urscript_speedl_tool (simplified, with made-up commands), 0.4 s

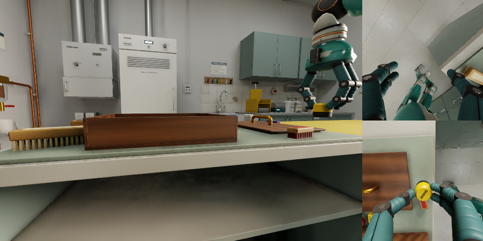R 369 -13 364, 0 100 0, 21 0 -98, 28, tips 0 -22 145, 12 22 146, -12 23 146. L -433 -43 142, 0 100 0, 62 0 78, 100, tips 0 59 146, 12 -58 147, -12 -58 147. Base. Camera 943, 0 9 100, 100 0 0

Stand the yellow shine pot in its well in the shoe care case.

right: speedl(in_tool([-0.111, -0.009, -0.045, 0.00, 0.01, -0.57]), a=5)
right: rq_move(229)
right: set_thumb([0.000, 0.000, 0.000])
right: set_index([0.000, 0.000, 0.000])
right: set_middle([0.000, 0.000, 0.000])
left: speedl(in_tool([0.000, 0.000, 0.000, 0.00, 0.00, 0.00]), a=5)
left: rq_move(52)
left: set_thumb([0.000, 0.000, 0.000])
left: set_index([0.000, 0.000, 0.000])
left: set_middle([0.000, 0.000, 0.000])
set_base([0.000, 0.000, 0.000])
